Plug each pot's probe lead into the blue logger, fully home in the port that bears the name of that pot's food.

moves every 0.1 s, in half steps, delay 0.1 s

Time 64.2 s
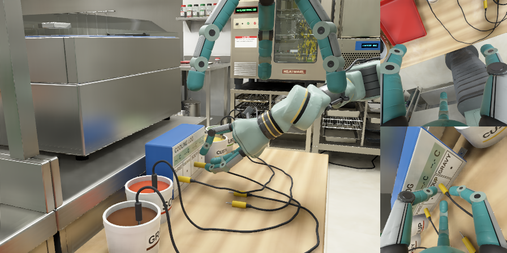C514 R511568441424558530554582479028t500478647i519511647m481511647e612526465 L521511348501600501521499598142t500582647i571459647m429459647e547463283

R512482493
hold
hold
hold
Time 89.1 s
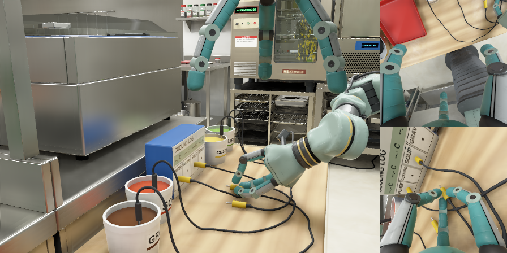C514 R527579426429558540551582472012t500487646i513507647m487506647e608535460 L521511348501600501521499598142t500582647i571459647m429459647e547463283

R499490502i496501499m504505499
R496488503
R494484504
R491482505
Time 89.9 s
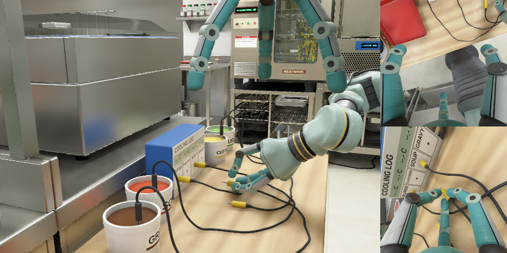C514 R525575428429558540551581472014t500487646i512508647m488511647e607533461 L521511348501600501521499598142t500582647i571459647m429459647e547463283

Ri496498498m505497498
Rm505497498
Rm505497498
hold
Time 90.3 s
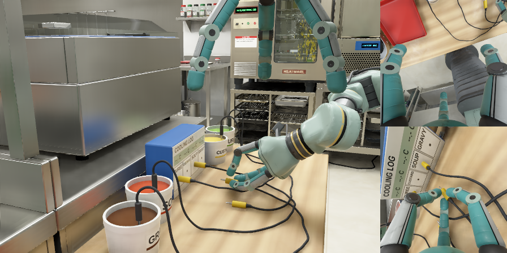C514 R524575428429558540551581472012t500487646i512507647m488509647e607532461 L521511348501600501521499598142t500582647i571459647m429459647e547463283

Ri495499497m505497497
hold
hold
Ri494499498
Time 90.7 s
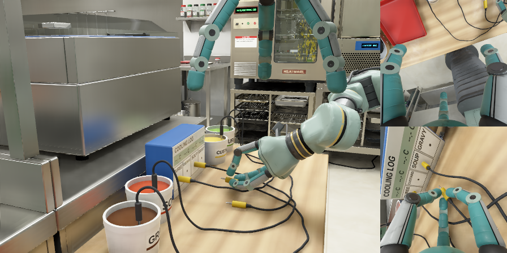C514 R524575428429558540551581472011t500487646i512506646m488506646e607532461 L521511348501600501521499598142t500582647i571459647m429459647e547463283

Rm505499498
Ri494500498
hold
hold
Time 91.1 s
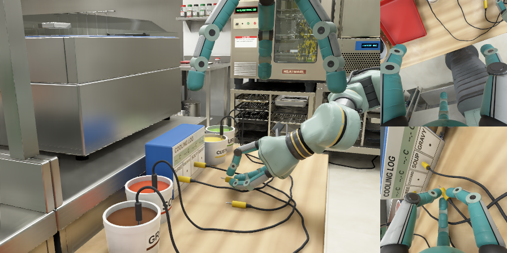C514 R524575428429558540551581472011t500487646i512506646m488506646e607532461 L521511348501600501521499598142t500582647i571459647m429459647e547463283

Ri494499498m506500498
R501494498
R500486500i493499498m506500499
R498478504500498500500m506500499
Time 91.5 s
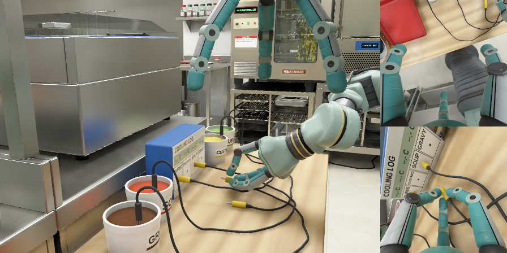C514 R524575428429558540551581472011t500487646i512507647m488506646e607532461 L521511348501600501521499598142t500582647i571459647m429459647e547463283

R497470507500496500500
R494464513499496497500m506500498
R493464519499496497500
R494464526499494497500m506500497
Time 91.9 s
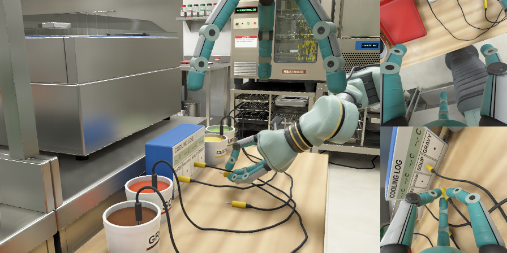C514 R523571430429558539552581473011t500487646i512507647m488506647e608530462 L521511348501600501521499598142t500582647i571459647m429459647e547463283

R495468533499494497500
R497474538499494497500
R497480543499494497500m507500497
R497486543499492497500i493498497
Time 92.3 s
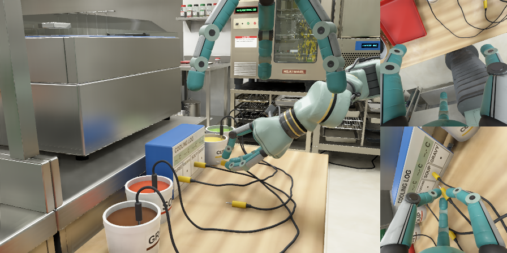C514 R522566435428560536554580474011t500487646i512507647m488506647e612525465 L521511348501600501521499598142t500582647i571459647m429459647e547463283

R496492545499492497500
R495496542499492497500
R494502539499494497500
R491506536498494499500i493498496
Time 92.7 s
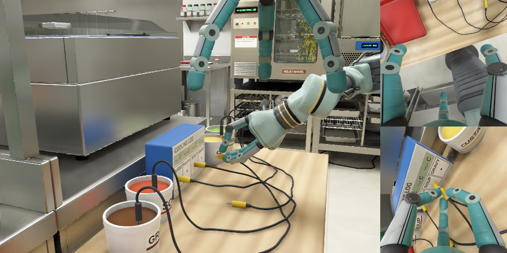C514 R521565443428562532557579476011t500487646i512507647m488507647e617522469 L521511348501600501521499598142t500582647i571459647m429459647e547463283

R491508531498494499500
R491510527499492497500
R490510522
R489510517499494497500
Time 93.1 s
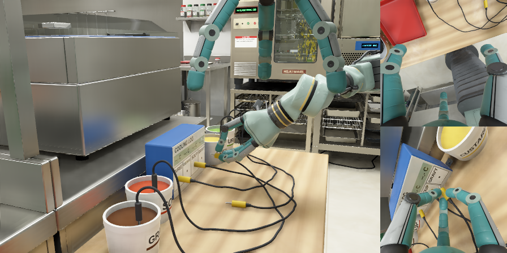C514 R519567449428563529558578477011t500487646i512507646m488507647e620521470 L521511348501600501521499598142t500582647i571459647m429459647e547463283

R488508512499494497500
R490508506
R491504505498496499500m507501497
R493502501500496500500
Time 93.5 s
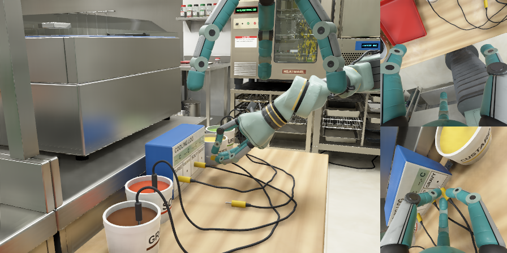C514 R517569451428564527560577478011t500487646i512507646m488507647e620521470 L521511348501600501521499598142t500582647i571459647m429459647e547463283

R495500502
R498498499
Rm507499497
Ri493499498
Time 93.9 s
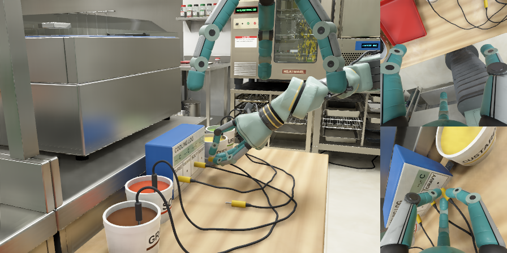C514 R516570452427564525561577480011t500487646i511506646m488507646e620521470 L521511348501600501521499598142t500582647i571459647m429459647e547463283

hold
hold
hold
hold
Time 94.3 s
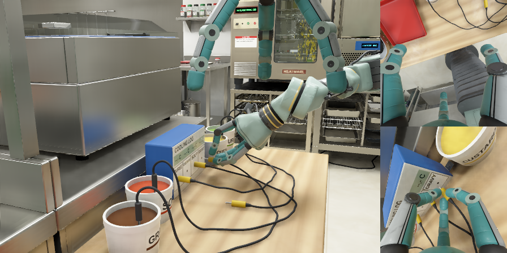C514 R516570452427564525561577480011t500487646i511507647m488507646e620521470 L521511348501600501521499598142t500582647i571459647m429459647e547463283

hold
hold
hold
Rm507498498
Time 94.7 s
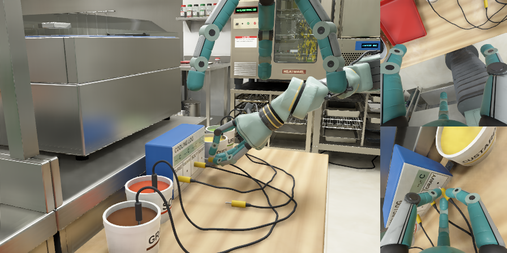C514 R516570452427564525561577480011t500487646i511506647m488507646e620521470 L521511348501600501521499598142t500582647i571459647m429459647e547463283

hold
hold
hold
Rm507498497
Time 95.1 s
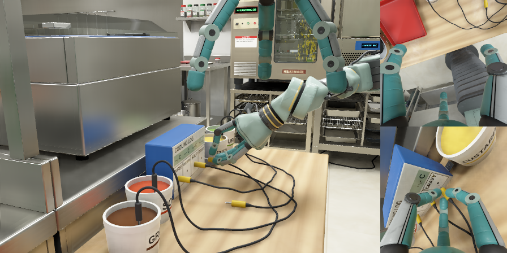C514 R516570452427564525561577480010t500487646i511506647m489507647e620521470 L521511348501600501521499598142t500582647i571459647m429459647e547463283

Ri494499497
hold
hold
Ri501500501m499500500
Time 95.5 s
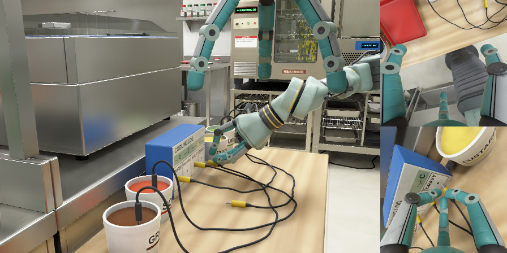C514 R516570452427564525561577480008t500487646i509506646m491506646e620521470 L521511348501600501521499598142t500582647i571459647m429459647e547463283

Ri504501502m496501501
R502498496t500493500i509504501m490504501
R499502497500502500500i509504501m490505501
R497506496501504503500
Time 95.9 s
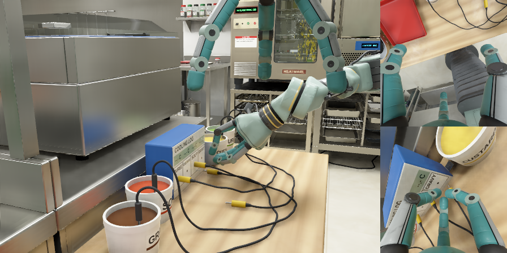C514 R516570452427564525561577480011t500485646i511507646m489507646e620521470 L521511348501600501521499598142t500582647i571459647m429459647e547463283

R497510496503508504500t500498500
R497514496502508505500
R495518496502510505500
R497522496501510507500
